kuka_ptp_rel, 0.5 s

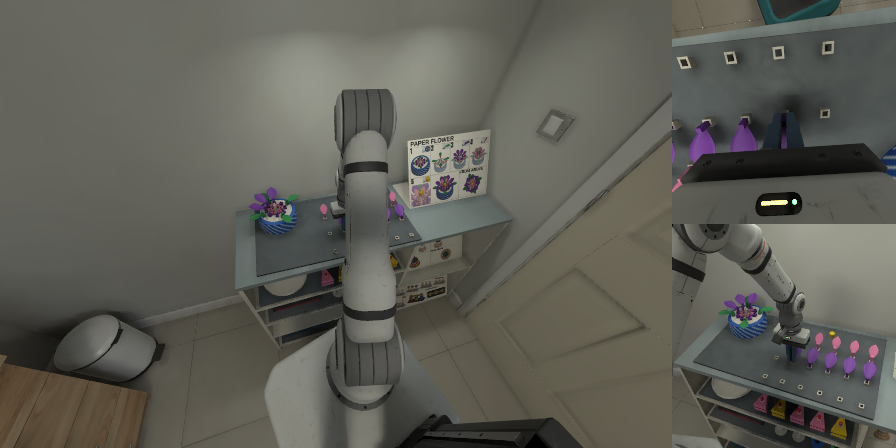R joints 28 37 110 -1 37 -11, 494 -237 50, -5 2 -100, 28 96 0, 7. Torso joints 513. Camera -8 109 724, 58 -35 -73, -51 -86 0

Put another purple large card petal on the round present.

PTP_REL {A1 -0.92, A2 -5.08, A3 -0.94, A4 -0.08, A5 5.98, A6 -2.08}
GRIP(0.0)
